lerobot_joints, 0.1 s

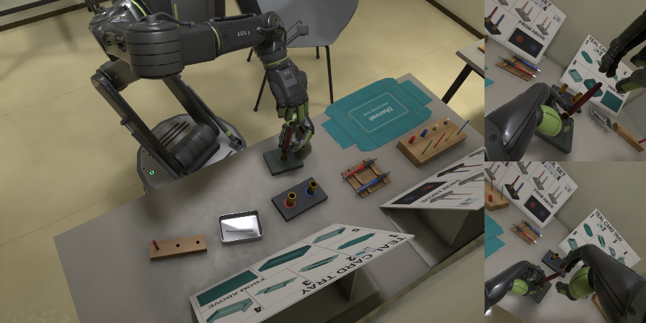R joints 121 21 -113 115 74 -83 110, 469 -73 934, 5 -6 -100, 95 -31 6, 27, tips 15 26 125, 24 68 126, 6 68 125, -10 41 65, -21 39 59. L joints 18 14 -35 104 44 -35 58, 481 -73 809, 1 -95 -31, -100 0 0, 6, tips 15 -31 124, 16 -62 125, 7 -44 74, -10 -40 66, -21 -39 59. Torso joints 312. Base. Camera 714 -633 1640, -31 45 -84, 80 60 3
{"right_j1.pos": 121.1, "right_j2.pos": 21.1, "right_j3.pos": -113.2, "right_j4.pos": 114.6, "right_j5.pos": 73.7, "right_j6.pos": -83.3, "right_j7.pos": 110.4, "right_grip.pos": 28, "right_thumb_x.pos": 14.7, "right_thumb_y.pos": 26.0, "right_thumb_z.pos": 124.6, "right_index_x.pos": 24.2, "right_index_y.pos": 67.5, "right_index_z.pos": 125.5, "right_middle_x.pos": 6.2, "right_middle_y.pos": 67.7, "right_middle_z.pos": 125.4, "right_ring_x.pos": -10.1, "right_ring_y.pos": 40.6, "right_ring_z.pos": 64.8, "right_little_x.pos": -21.3, "right_little_y.pos": 38.9, "right_little_z.pos": 59.5, "left_j1.pos": 17.5, "left_j2.pos": 14.5, "left_j3.pos": -34.7, "left_j4.pos": 103.6, "left_j5.pos": 43.8, "left_j6.pos": -35.4, "left_j7.pos": 58.1, "left_grip.pos": 7, "left_thumb_x.pos": 15.3, "left_thumb_y.pos": -31.4, "left_thumb_z.pos": 123.9, "left_index_x.pos": 15.8, "left_index_y.pos": -61.8, "left_index_z.pos": 124.8, "left_middle_x.pos": 6.6, "left_middle_y.pos": -43.9, "left_middle_z.pos": 73.8, "left_ring_x.pos": -9.8, "left_ring_y.pos": -40.2, "left_ring_z.pos": 66.1, "left_little_x.pos": -21.2, "left_little_y.pos": -39.0, "left_little_z.pos": 59.4, "t1.pos": 311.6, "forward.pos": 0.0, "left.pos": 0.0, "turn_left.pos": 0.0}

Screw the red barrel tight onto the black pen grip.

{"right_j1.pos": 121.6, "right_j2.pos": 24.4, "right_j3.pos": -114.0, "right_j4.pos": 116.8, "right_j5.pos": 70.8, "right_j6.pos": -77.6, "right_j7.pos": 103.4, "right_grip.pos": 28, "right_thumb_x.pos": 14.6, "right_thumb_y.pos": 26.0, "right_thumb_z.pos": 124.6, "right_index_x.pos": 24.2, "right_index_y.pos": 67.6, "right_index_z.pos": 125.5, "right_middle_x.pos": 6.3, "right_middle_y.pos": 67.8, "right_middle_z.pos": 125.4, "right_ring_x.pos": -10.1, "right_ring_y.pos": 40.7, "right_ring_z.pos": 65.9, "right_little_x.pos": -20.7, "right_little_y.pos": 39.7, "right_little_z.pos": 58.6, "left_j1.pos": 17.5, "left_j2.pos": 14.4, "left_j3.pos": -34.6, "left_j4.pos": 103.6, "left_j5.pos": 43.7, "left_j6.pos": -35.5, "left_j7.pos": 58.2, "left_grip.pos": 8, "left_thumb_x.pos": 15.2, "left_thumb_y.pos": -31.2, "left_thumb_z.pos": 123.9, "left_index_x.pos": 15.8, "left_index_y.pos": -62.3, "left_index_z.pos": 125.6, "left_middle_x.pos": 6.6, "left_middle_y.pos": -43.8, "left_middle_z.pos": 73.9, "left_ring_x.pos": -9.9, "left_ring_y.pos": -40.3, "left_ring_z.pos": 66.3, "left_little_x.pos": -20.9, "left_little_y.pos": -38.9, "left_little_z.pos": 60.0, "t1.pos": 311.1, "forward.pos": -0.1, "left.pos": 0.0, "turn_left.pos": 0.0}
